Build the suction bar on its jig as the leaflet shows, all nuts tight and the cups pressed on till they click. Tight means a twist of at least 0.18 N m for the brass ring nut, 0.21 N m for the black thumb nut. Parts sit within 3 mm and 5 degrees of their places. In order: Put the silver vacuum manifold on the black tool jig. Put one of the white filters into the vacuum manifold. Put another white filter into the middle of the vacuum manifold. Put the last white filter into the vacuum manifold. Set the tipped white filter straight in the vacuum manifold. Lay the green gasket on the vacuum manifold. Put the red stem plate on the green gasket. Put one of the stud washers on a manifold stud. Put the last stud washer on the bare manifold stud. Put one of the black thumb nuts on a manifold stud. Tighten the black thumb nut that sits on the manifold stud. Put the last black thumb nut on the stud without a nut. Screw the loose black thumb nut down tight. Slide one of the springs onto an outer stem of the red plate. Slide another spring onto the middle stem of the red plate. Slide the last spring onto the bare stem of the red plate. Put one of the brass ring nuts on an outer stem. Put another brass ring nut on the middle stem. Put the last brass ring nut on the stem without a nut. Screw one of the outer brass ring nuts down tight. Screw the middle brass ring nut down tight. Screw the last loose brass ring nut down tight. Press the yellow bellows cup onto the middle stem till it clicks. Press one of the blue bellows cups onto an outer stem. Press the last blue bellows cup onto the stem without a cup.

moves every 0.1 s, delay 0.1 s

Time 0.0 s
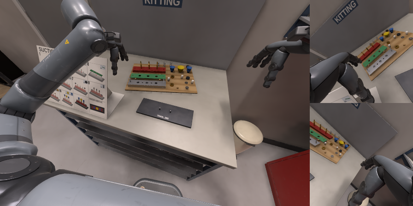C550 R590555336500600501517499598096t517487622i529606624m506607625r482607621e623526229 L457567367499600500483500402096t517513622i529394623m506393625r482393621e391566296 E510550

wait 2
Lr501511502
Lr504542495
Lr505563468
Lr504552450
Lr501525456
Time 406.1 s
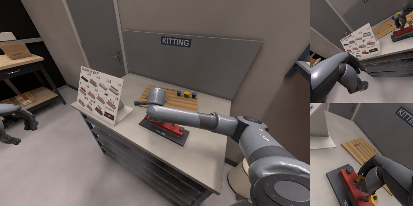C539 R497612372499600500510500600017t515529623i525563625m506564625r487542557e580579314 L395568304500600501500501400032t517478624i526429624m506429624r487460567e385522189 E483538

R501498501500502500500t507525491i499487496m500487495r500501499e500496502
R501498501500519500500i499488496e485501507
R501498501500539500500t507524491m500488495
R500498501500533499500t506524492m500489495
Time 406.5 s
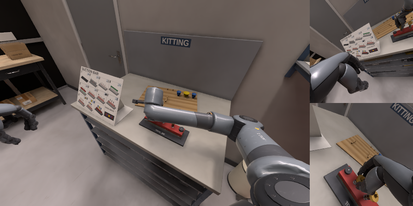C539 R497612372499600500529501596018t515529623i525564625m506563625r486543556e577579315 L395568304500600501500501400032t517478624i526429624m506429624r487460567e385522190 E483538

R499498501501515499500t507524492i499488496m500491496
hold
Rt510524492i499490496
R499498500t509520494i499491497m500492497
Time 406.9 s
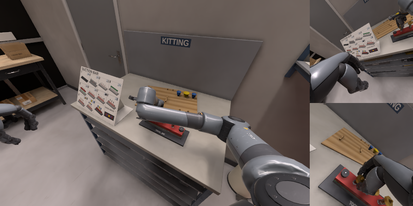C539 R498612372499600501549500587017t513528623i525563625m506563625r486543556e569582317 L395568304500600501500501400032t517478624i526429624m506429624r487460567e385522190 E483538

Rt504509498i500496499m500497499
Rt499500500i500500501m500501500
Rt500499500i500501500m500501500 L500500499
Rt500499500i500502500m500502500
Rt501498500m500502500
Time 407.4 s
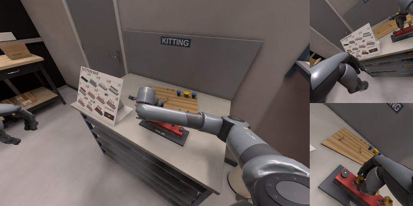C539 R497612372500600501549500587021t512526623i525564625m506564625r486543556e569582317 L395568304500600501500501400032t517478624i526429624m506429624r487460567e385522189 E483538

Rt501496500i500504500m500504500r500500501
Rt503495500i501506500m500506500r500499505
R501501500t503497500r500497506
Rt503500500r500498507
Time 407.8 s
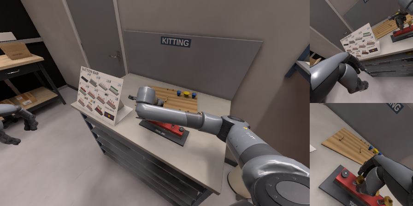C539 R497612372499600501549500587029t513522623i525568625m506569625r487542557e569582317 L396568304500600501500501400032t517478624i526429624m506429624r487460567e385522189 E483538

Rt502501500r500499505
Rr500500504
hold
Rt501500500r500500502
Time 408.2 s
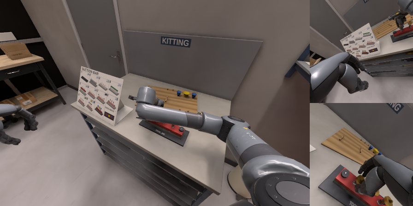C539 R497612372499600501549500587032t516522623i526571625m506572625r487540565e569582317 L395568304500600501500501400032t517478624i526429624m506429624r487460567e385521189 E483538

hold
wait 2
R500499500500498500500
R500500500499480500500
R500501499499459501500e540487489
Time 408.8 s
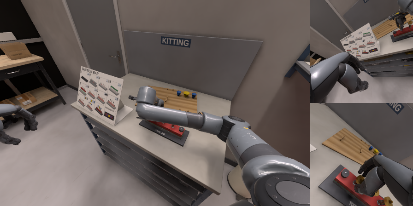C539 R497612372500600500545500590032t517522623i526571625m506572625r487540567e569582317 L396568304500600501500501400032t517478624i526429624m506429624r487460567e385521189 E483538

R501500498500448501500 L501499500
R501499498500445501500
R501500499500444501500
R501500499500444501500
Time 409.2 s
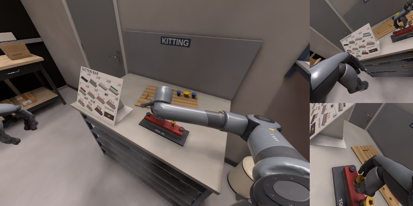C539 R497612372500600499460501592032t517522623i526571625m506572625r487540567e589573310 L395568304500600501500501400032t517478624i526429624m506429624r487460567e384522190 E483538

R500500499500447501500e517475495
R501500500500450501500
R500498501500463502500
R500498501500482502500
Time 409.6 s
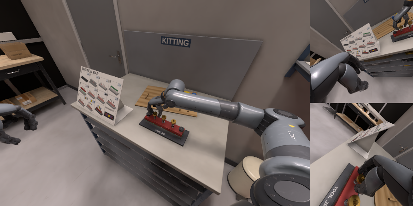C539 R498612372500600500413500548032t517522623i526571625m506572625r487540567e593566309 L395568304500600501500501400032t517478624i526429624m506429624r487460567e385522190 E483538

L500500500
hold
R500500499500500500500t500505500i499494500m500494500
Rt500511500
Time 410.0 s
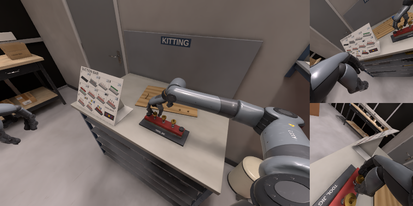C539 R498611372499600500409499540032t517522623i526571625m506571625r487540567e593565310 L395568304500600501500501400032t517478624i526429624m506429624r487460567e385522190 E483538

Ri499494499m500494499
Rt500499500i499494500m500494500
R500500500t500507498i500495499m500496498
Rt502523492i499488496m500489495r500500497
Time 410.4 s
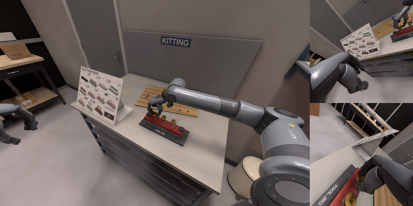C539 R498611372499600500408499540021t517527624i525565625m506565625r487540567e593565310 L395568304500600501500501400032t517478624i526429624m506429624r487460567e385522190 E483538

Rt504537484i499482493m500483492
Rt505540481i498481492m500482491r500500497
R500500500500511500500t505540481i498480492m500481491r500500497e500507498
R499500501500531500500r500500497e500523493
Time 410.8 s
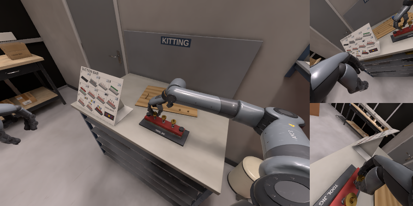C539 R498612371499600500409499542017t517530623i525563624m506564624r487540564e593566310 L395568304500600501500501400032t517478624i526429624m506429624r487460567e385522190 E483538

R499499502500546500500t504537483i498481493r500500497e495527495
R500499502500553500500t505535484i499485494m500482492r500500497
R501499504500555499500t507532487i499488496m500483493
R502499504500556499500t510529489i499491497m500483493r500501497
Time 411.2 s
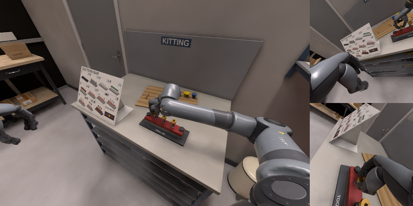C539 R497612371499600499456500590016t511530623i525559623m506567625r487540560e591575309 L396568304500600501500501400032t517478624i526429624m506429624r487460567e385522190 E483538

R503498503501548499500t512527490i499493497e469510515
R503499503501527499500t514525492i500494498m500485494
R505499502t508520493i500497499r500501499
R507499501500503499500t504520493m500483493 L504499500
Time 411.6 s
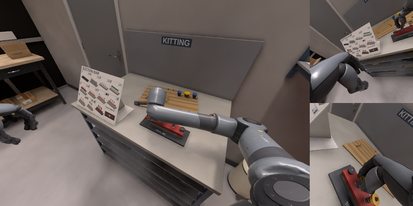C539 R497612372498600500508500600012t519533623i524556623m506567625r487541557e581580313 L396568304500600501500501400032t517478624i526429624m506429624r487460567e386522189 E483538

Rt498516494i500496499m500480492r500501499
Rt496514495r500501499
R507499500500500499500t497508497i500498499m500488495
Rt500502499i500501500m500499499r500500501
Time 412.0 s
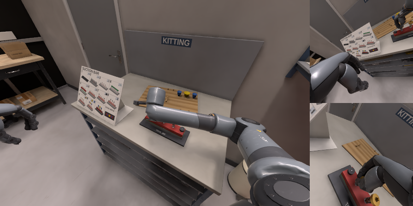C539 R497612372499600500509500600006t522537622i524554623m506566625r486542556e580581313 L396569304500600501500501400032t517478624i526429624m506429624r487460567e385522189 E483538

Rt501500500i500502500m500502500r500499501
Rt500499500i500503500m500502500 L502498498
Rt499498500i500503500m500502500
Rt499497500i500503500m500502500
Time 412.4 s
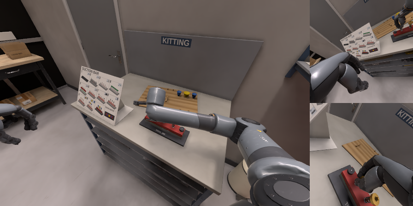C539 R496611372498600501509499600010t524536622i524557623m506569626r487542557e580581313 L396568304500600501500501400032t517478624i526429624m506429624r487460567e385521189 E483538

Rt497491501i501511501m500506499r500499503
Rt495487501i501514502m500504499r500499505
Rt492487501i501514501m500501499r500498506
R501501500t492490501i500505501m500498500r500500506
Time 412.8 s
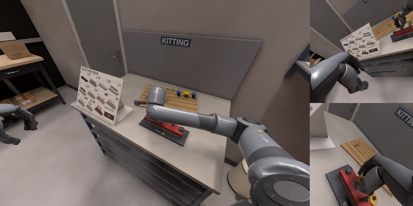C539 R498611372499600501510499600029t521525623i526569624m506574625r487541561e579580313 L395568304500600501500501400032t517478624i526429624m506429624r487460567e385522189 E483538

R497500500t497497500r500500504 L499500499
Rt500502500i500498500r500500503
R498500499 L499500499
Ri500499500r500500501
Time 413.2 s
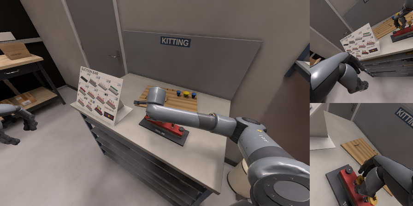C539 R497611372499600500509500600034t516521623i526572625m506571625r487540566e579580314 L395568303500600501500501400032t517478624i526429624m506429624r487460567e385521189 E483538

R501500500
hold
R501500500 L500500501
R501501500
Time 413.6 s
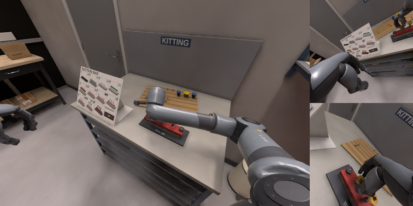C539 R497611372499600500509500600032t516522623i526571625m506571625r487540567e579580314 L395568303500600501500501400032t517478624i526429624m506429624r487460567e385521189 E483538

R502501500
R502500500 L501500500
hold
hold
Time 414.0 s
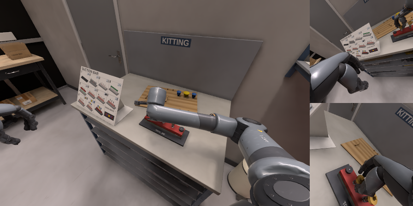C539 R498612372499600500509500600032t516522623i526571625m506571625r487540567e579580313 L395568304500600501500501400032t517478624i526429624m506429624r487460567e385521189 E483538

hold
R500499500500495500500
R501500500500476500500
R501500499499456500500e532484487
R501500498499447501500 L501499500
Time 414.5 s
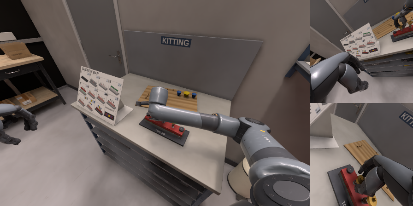C539 R498612372500600500494500600032t516522623i526571625m506571625r487540567e583579312 L396568304500600501500501400032t517478624i526429624m506429624r487460567e385521189 E483538

R501499499500446501500
R501499500500447501500e515475497
R501499501500450501500
R501499501500452501500
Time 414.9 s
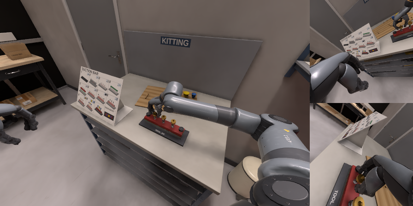C539 R498612372501600500425501566032t516522623i526571625m506571625r487540567e592570309 L395568304500600501500501400032t517478624i526429624m506429624r487460567e384522190 E483538

R501499500500452501500
R500498499499460502500
R499498499499480502500
R499499500500494501500
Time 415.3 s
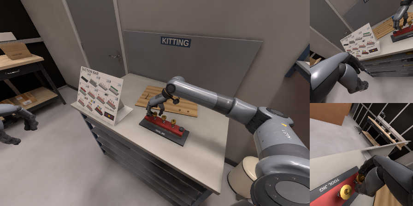C539 R498612372499600500400499504032t516522623i526571625m506571625r487540567e588568313 L395568304500600501500501400032t517478624i526429624m506429624r487460567e385521189 E483538

hold
Rt501504500i500495500m500494500
Rt501510500i499490500m500489500
Rt501504500i500498500m500498499
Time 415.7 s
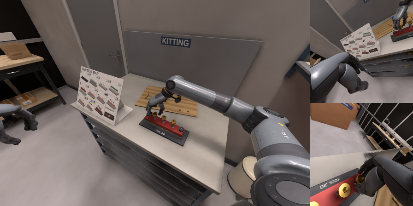C539 R498611372499600500400499499030t516523623i526570625m506570625r487540567e587568314 L395568304500600501500501400032t517478624i526429624m506429624r487460567e385522190 E483538

Rt501515496i500494498m500494497r500500498
Rt503528489i499488495m500487493r500500497
Rt503530488i499486495m500486494
R500500500500510500500t502525491i499487496m500486495r500500497
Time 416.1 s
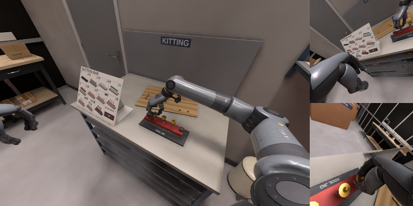C539 R498612372499600500400499499018t517530623i525565624m506566624r487540565e587568313 L395568304500600501500501400032t517478624i526429624m506429624r487460567e385521189 E483538

R500500501500529499500r500500497
R500500501500543499500t504529488i499486495m500484494r500500497
R499500501500548500500t507533485i499485495m500482492r500500497e510517487
R499500502500548501500t510536483i499483494m500479491r500500497e501528490
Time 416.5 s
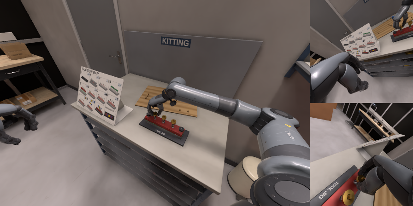C539 R498612372500600500406500535017t513531622i525563624m506566624r487540561e592567311 L396568304500600501500501400032t517478624i526429624m506429624r487460567e385522190 E483538

R500499504501532501500i499485494m500479490
R502499504501513500500t516536483i499487495r500501498
Rt518535484i499490496m500480491
Rt519533486i499491497m500481492r500501499
